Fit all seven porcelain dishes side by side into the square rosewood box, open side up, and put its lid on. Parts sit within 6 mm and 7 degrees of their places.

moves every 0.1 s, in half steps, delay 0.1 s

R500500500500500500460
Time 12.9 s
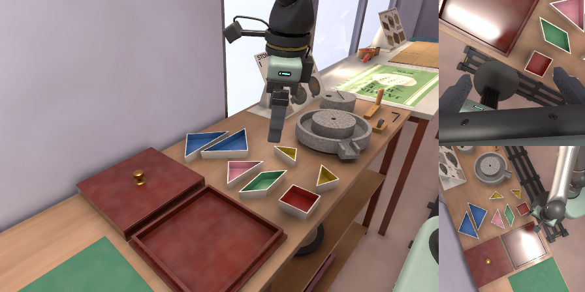C532 R523560367494599509517492598110e615489374

R501502503499502502460
R506508507501508503460
R514516514500516504460
R519526521501524509460
R525532528502530512485
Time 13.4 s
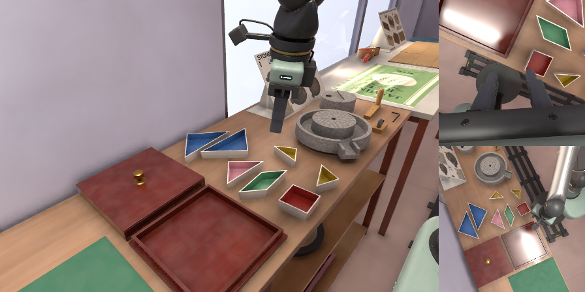C532 R525562370491599510526493596026e618489374

R527534529504532512500
R526536530505534513500
R528536531505536513500
R529536529505534513500
R528536531506534511500
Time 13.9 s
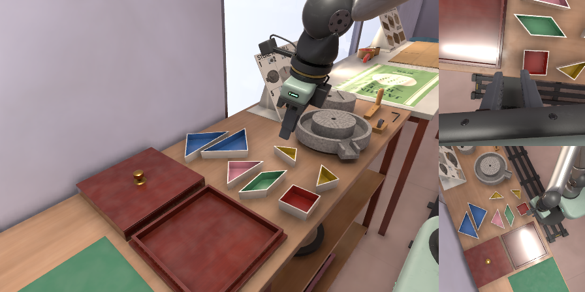C532 R532572378484597518556494583022e627487368

R528536531507536509500
R529536529509536510500
R531538530509534510500
R529538529509534510500
R529536529511534509500
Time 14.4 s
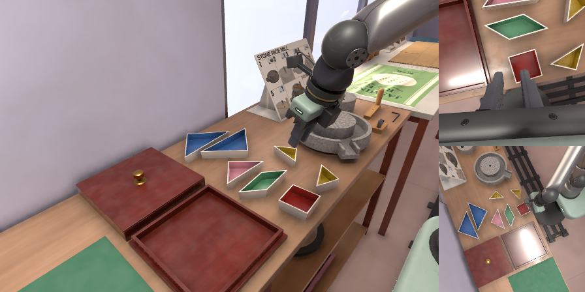C532 R541584387483593532583496556022e627482354

R530536527512534507500
R530536527510536506500
R529536529510536506500
R529536529513534505500
R530538527514534503500
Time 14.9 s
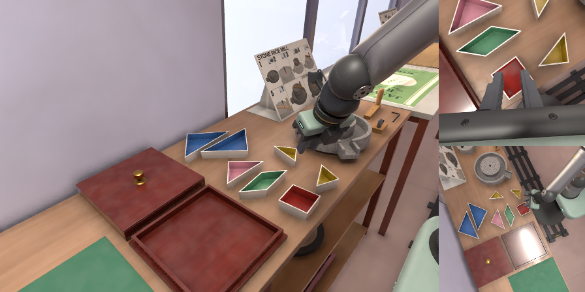C532 R550594396490588547597497525022e610477338

R530538527512536503500
R530536527512536503500e373520426
R530536527513536501500
R530536527514534502500
R529538529513534501500
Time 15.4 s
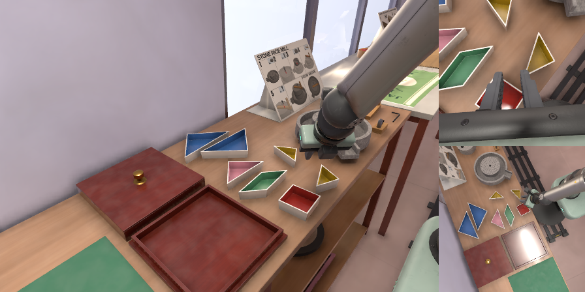C532 R558604403506581558600499491022e575485318

R530540527513534499500
R529542529512534498500
R526542526510530498500
R522542526507522499500
R517540522507514499500
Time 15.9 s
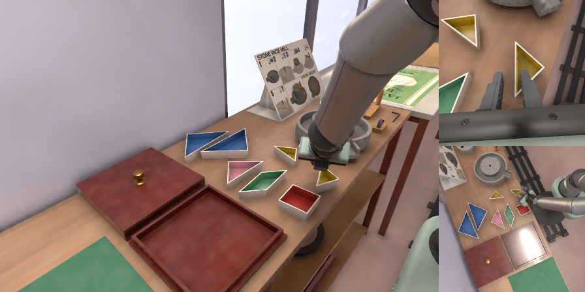C532 R565615410524575562593500464022e551500316

R512532518504510500500
R507522509
R505512504
hold
hold
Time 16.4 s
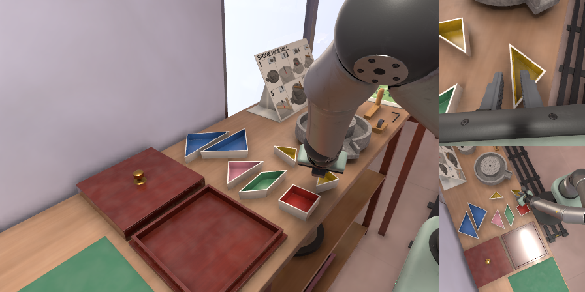C532 R567621414527573562591501459022e539512317

hold
R501508507
R507516516
R508524523501500498500
R508528523
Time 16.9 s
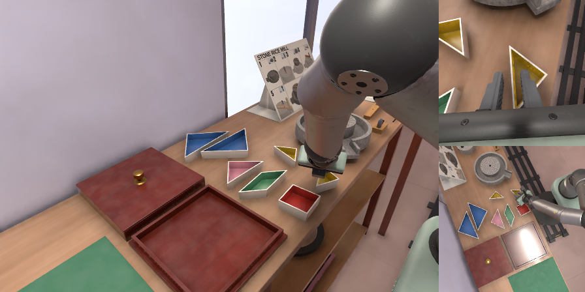C532 R568624416528573562591500459022e536515318

R507530516
R504526506
R502518501
R500512500
hold
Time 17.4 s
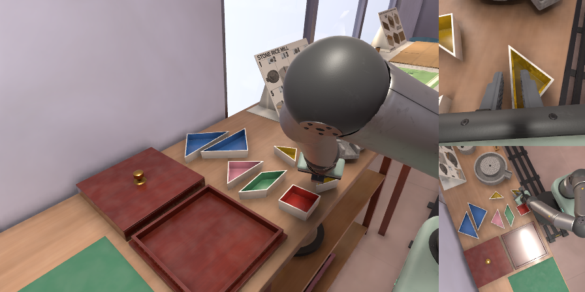C532 R569631419528573563591500459022e528526320

hold
R500500500498500499478
hold
R500500500500500500500
hold
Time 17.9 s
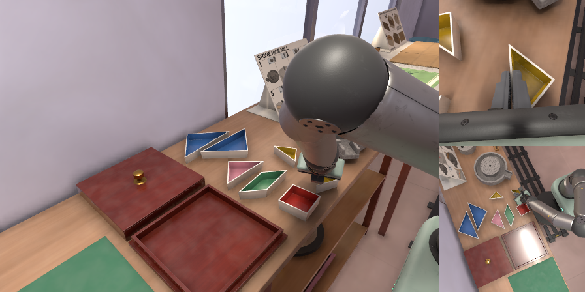C532 R569631419528573562591499459003e528526321

R498500499
R497490501499500497500
R497474501498500495500
R499450502496500494500
R500436500496500494500
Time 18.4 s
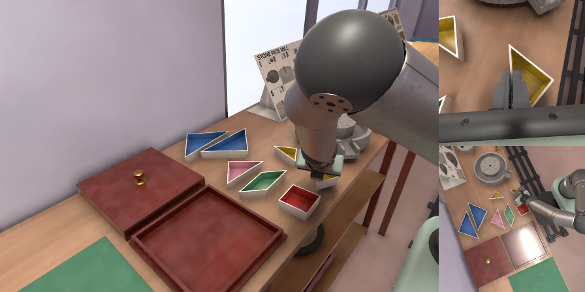C532 R569627419530573561591496459002e531521322

R500446500498500495500
R498466499
R499484502501500498500
hold
R500500500
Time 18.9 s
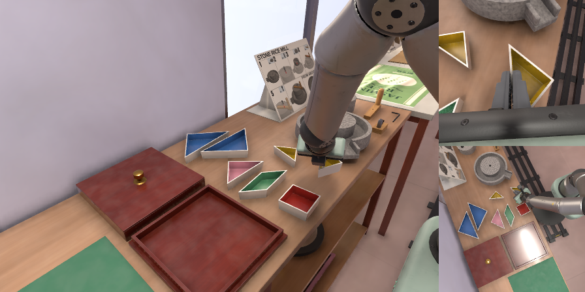C532 R569616419533573560591493459002e546503327

hold
R499500497
R488500493500502500500
R471500486
R447498476500506500500
R423496466500508500500
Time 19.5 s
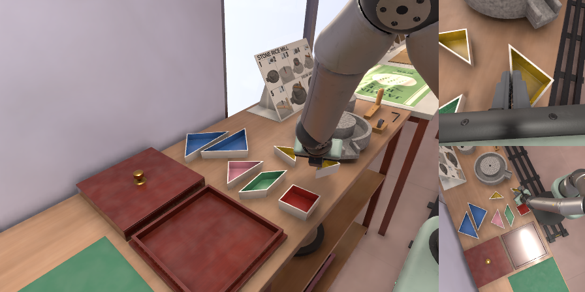C532 R566616417533573560591493459002e547502327

R411496459500510500500
R404498456500510500500
R402498455500510500500e486514488
R402498453500510500500
R402498453500510500500
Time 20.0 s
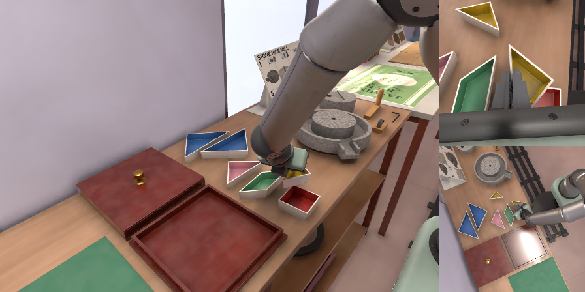C532 R539616405539573556586493449002e547502325

R404496456500512500500
R402496455500512500500
R402498455500510500500
R402498455500510500500
R402498455500510500500e461548488
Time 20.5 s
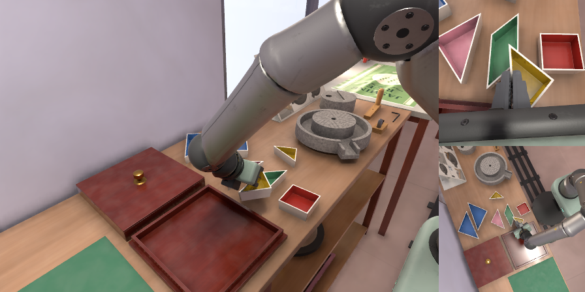C532 R514615393545573552581492442002e540509323

R404500454500510500500
R406500455500510500500
R415504460500510500500
R427508468499508502500
R442512474499506502500
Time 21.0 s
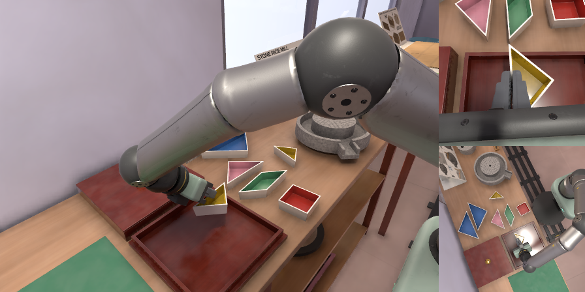C532 R488615381550573547574492434002e529524322

R458514481500504500500
R474516489
R487514495
R496508498
hold
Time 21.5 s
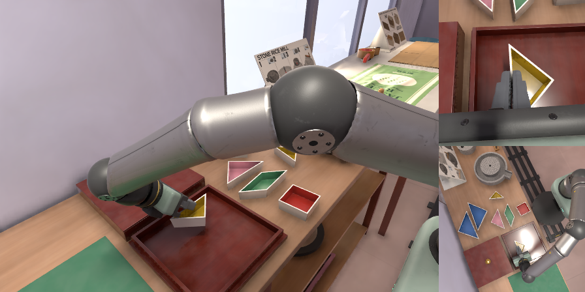C532 R478619376551573546572492431002e524534324

hold
hold
R501506498500502500500
R503514499
R503522499
R500526500
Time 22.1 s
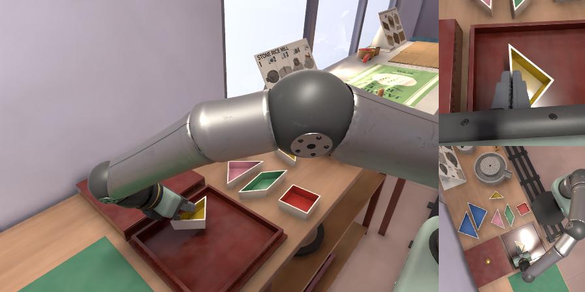C532 R478621376551573545572492431002e524535324

R500526500
R500524500
R500518500
R500512500
hold
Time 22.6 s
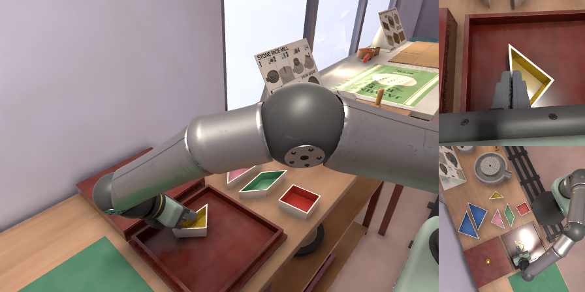C532 R478627376551573545572492431002e522539324

hold
hold
R500500500500500500514
R500500500500500500511
hold
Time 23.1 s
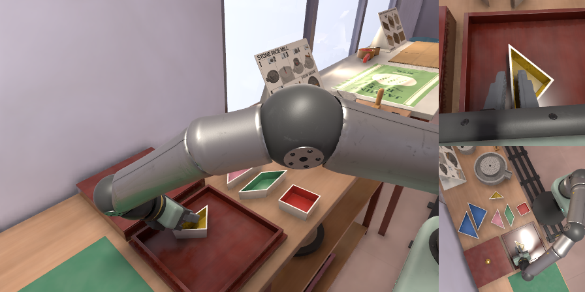C532 R478628375551573545572492431013e522539324

hold
R500496500
R500486500
R500474500
R500462500
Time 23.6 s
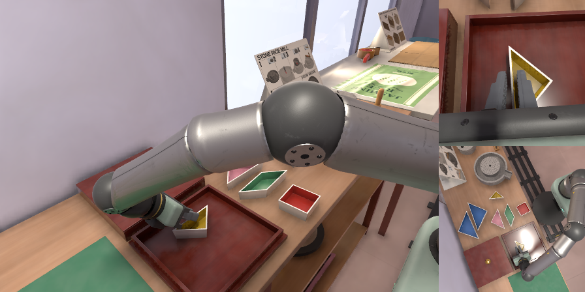C532 R478626375551573545572492431013e522538324

R500458500
R500462500e509480493
R500472500e506488492
R500482500
R499490502
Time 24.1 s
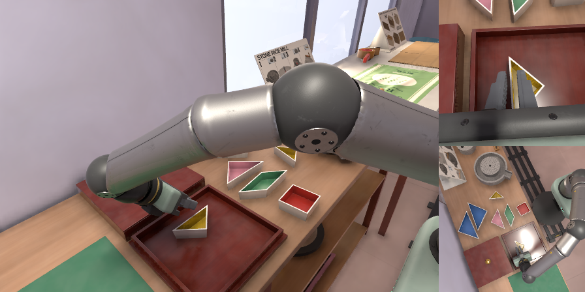C532 R478616375551573545572492431013e525533323

R500496500
hold
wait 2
B500497500
B500488500
B500475500
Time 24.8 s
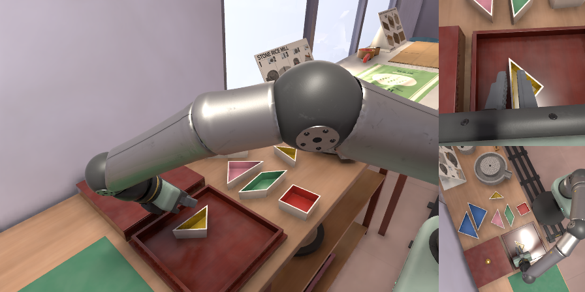C532 R478615376551573545572492431013e525533323

B499462500
B499451500
B500444500
B500440500
B499439500
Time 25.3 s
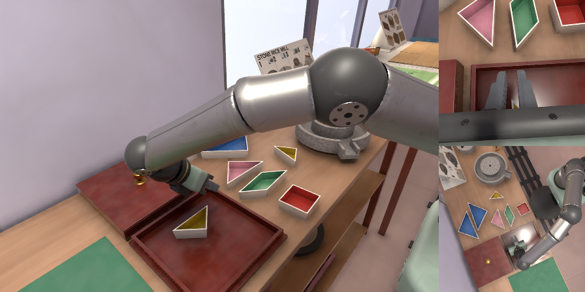C532 R493615391551573545572492431013e540533339

B499440500
B500444500
B500452500
B499462500
B499473500
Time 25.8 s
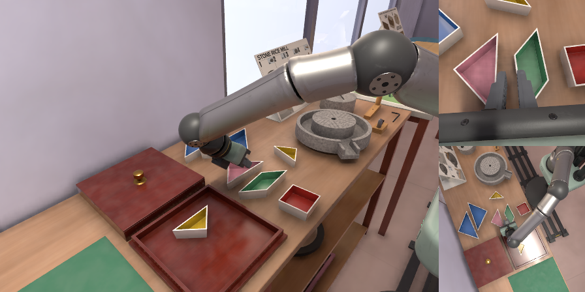C532 R517615416551573545572492431013e565533365

B500486500
hold
hold
R500500500
hold
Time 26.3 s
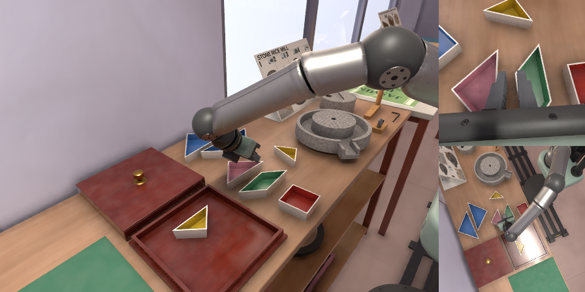C532 R520615419551573545572492431013e567533367

hold
R510500506500496500509
R523498514502490501500
R543496526504484500500
R561496536506476500500
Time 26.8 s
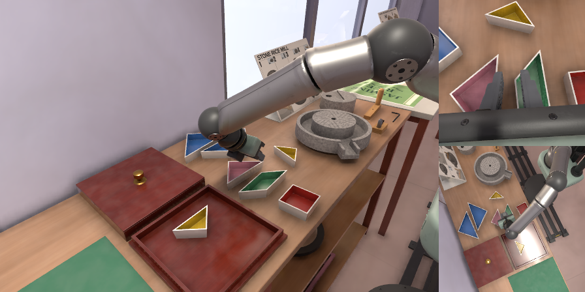C532 R524615422549573548575493435022e569530366

R577496545508470501500
R582496549508468501500
R581498551508468501500
R577502549508470501500e534462475
R566510545506476500500
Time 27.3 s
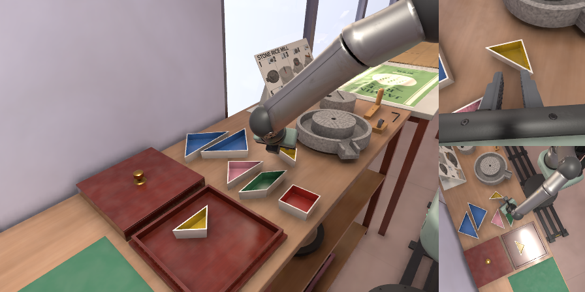C532 R548615437530568567592498460022e582511359

R553516539506480502500
R538520533504486502500
R525520523502492501500
R513518516
R508514508
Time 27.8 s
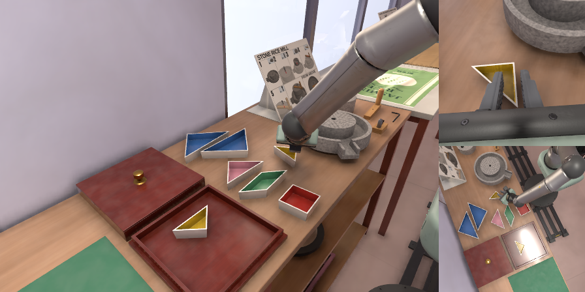C532 R557620445521566572596500471022e582512357

R503508503
hold
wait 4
R498500499
hold
hold
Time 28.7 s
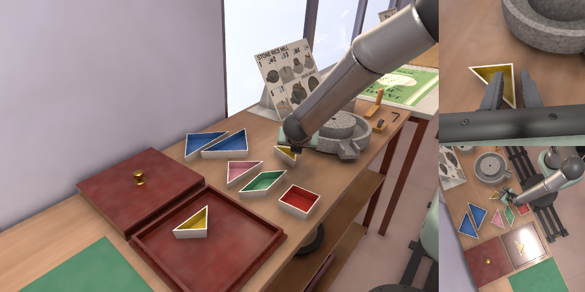C532 R557621445521566572596500471022e581512357

hold
R501508507
R505516515500498500500
R507526520
R507534520
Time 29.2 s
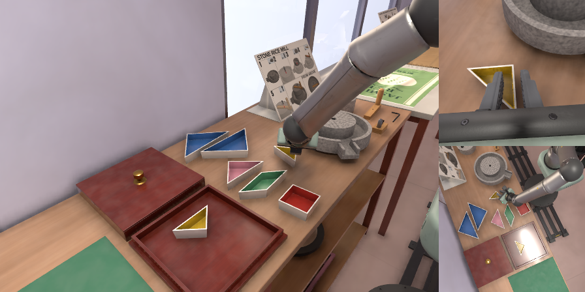C532 R558624448521566572596500472022e579515358

R503534514
R502528505
R502518501
R500512500
hold
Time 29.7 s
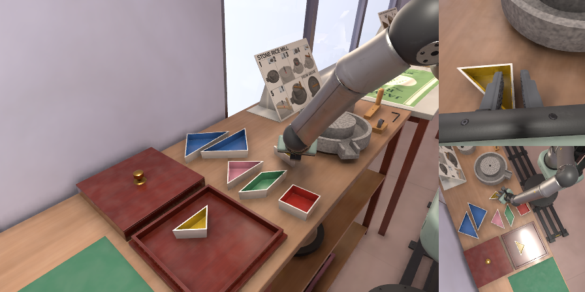C532 R559630450521566572596500472022e575520359

hold
R500500500501500498478
hold
R500500500500500500500
hold
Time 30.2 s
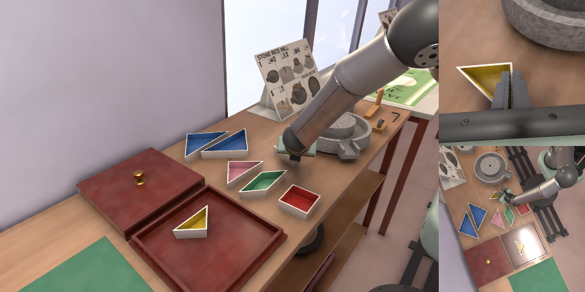C532 R559631450521566572596500472003e575521359

R503500499500500500500
R503490499501500503500
R502474501500500504500
R499450502501500507500
R500436500502500510500
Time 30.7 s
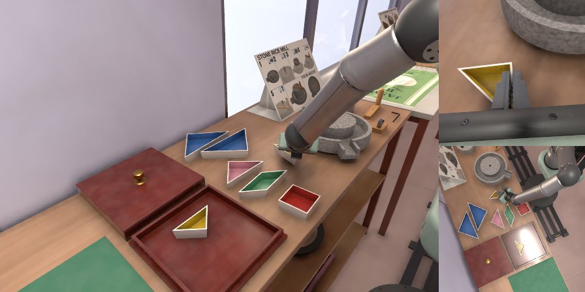C532 R559625450518566573596504472002e578517357

R501446498
R500466500501500503500
R499484502
hold
hold
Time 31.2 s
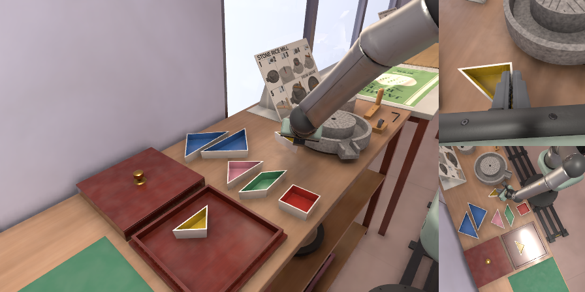C532 R559616450516566573596507472002e583510357

hold
R498500495500496500500
R493500491500490500500
R489498485502480501500
R483500478502470501500e507510447
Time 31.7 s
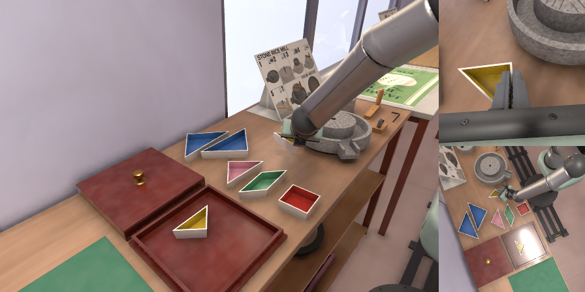C532 R558616448512566574597507478002e584510355

R481500473500464500500e510516435
R479500472500464500500e507526425
R480500470500464500500e502544410
R480500470500462500500e500572396
R482500471500462500500e499596392
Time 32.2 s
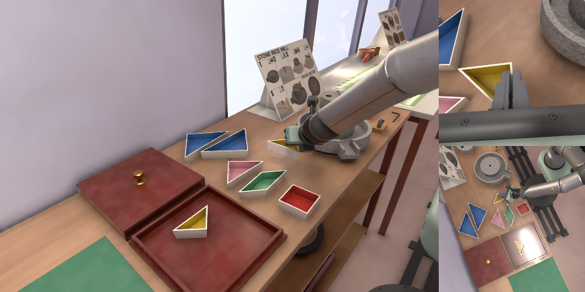C532 R552616440483566574598507516002e585521331

R481498473500462500500e499604402
R479498472500462500500e500600422
R477498471499462502500e501586444
R478498469499462502500e503570462
R478500469500462500500
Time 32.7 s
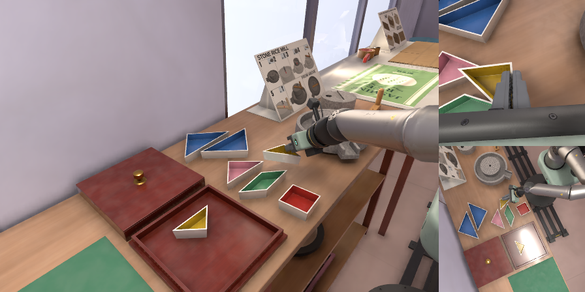C532 R546616433460566564588507547002e585541314

R480500470500462500500
R479500472499464502500
R480500470499462502500
R480498470500462500500
R480498470500462500500e485522509
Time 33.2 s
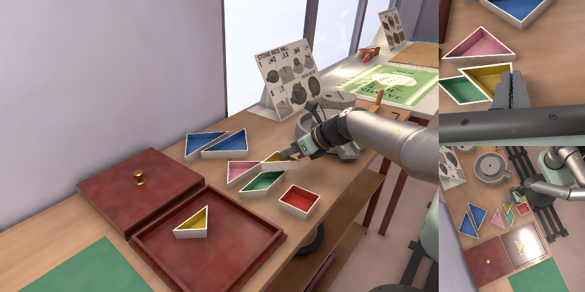C532 R541616424440565546565507575002e585552310

R478500469499462502500
R480500470500462500500
R480498470500462500500
R480498470497462501500
R480498470497462501500
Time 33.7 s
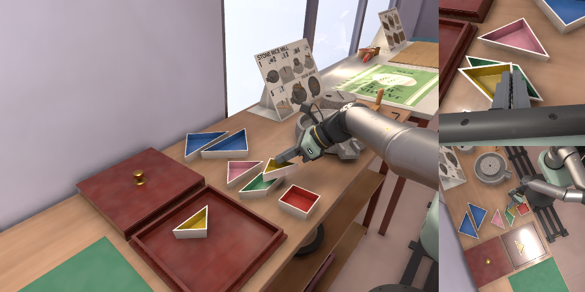C532 R535615415428565522534506594002e580556314

R481498468500462500500
R481498468500462500500e481510525
R480498470500462500500
R480500470498462499500
R481500468497462501500
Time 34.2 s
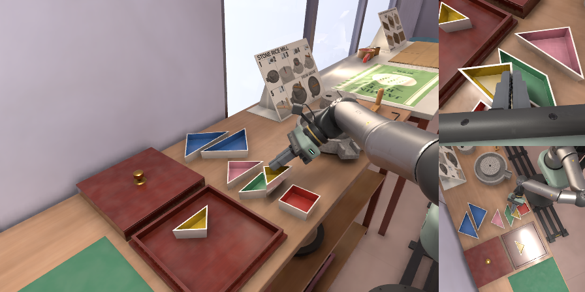C532 R529615407425566494498506600002e575557321

R481498468499462502500
R481498468500462500500
R483498469500462500500e488470534
R482498471498462499500e490446541
R482498471498462499500e492442544
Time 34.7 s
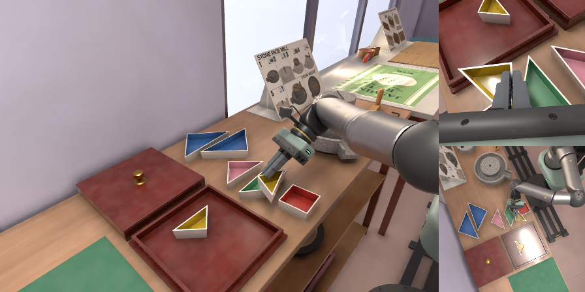C532 R524615398432566468462507592002e571555329

R481498468500462500500e496444546
R483496469500462500500e499444545
R483496469500462500500e500452543
R483498469500462500500e500458543
R483498469500462500500e499468539
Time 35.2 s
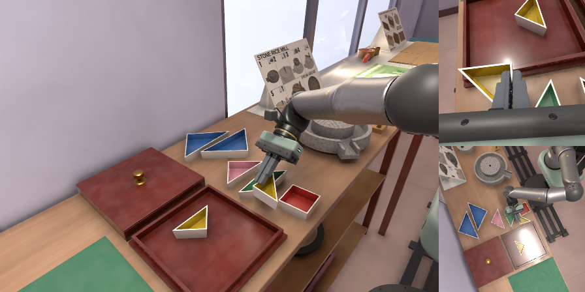C532 R518615388451566443429507570002e570538343

R482498471500462500500e498478536
R483498469500462500500e497484533
R484496470500462500500e494496526
R484496472500464500500e493498527
R482500471500464500500e494498530
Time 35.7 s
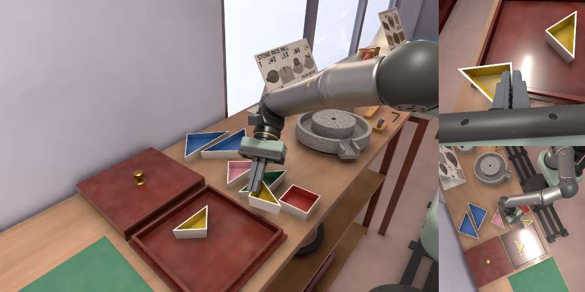C532 R514614381472566430410507543002e569535350

R482498471500462500500e495496533
R484500472500464500500e492502529
R485500474500468500500e491506527
R488504478500472500500e492508525
R490506483500478500500e492512518
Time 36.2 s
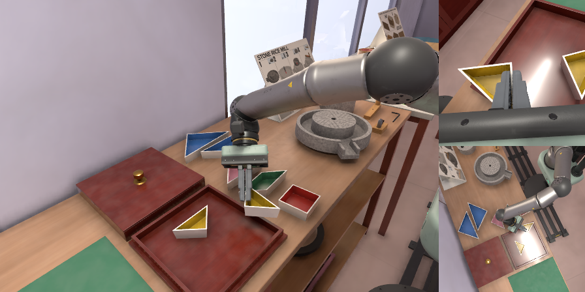C532 R509615373497566425401507511002e567535358

R493506486500482500500
R495508491500488500500
R496510494500494500500
hold
hold
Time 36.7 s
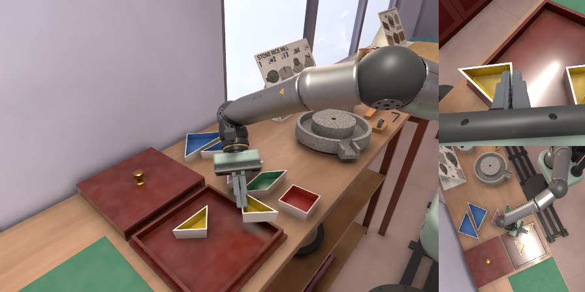C532 R508617370506567426400508498002e566539360

hold
R499506502498498499500
R497512501
R497520501
R500522500
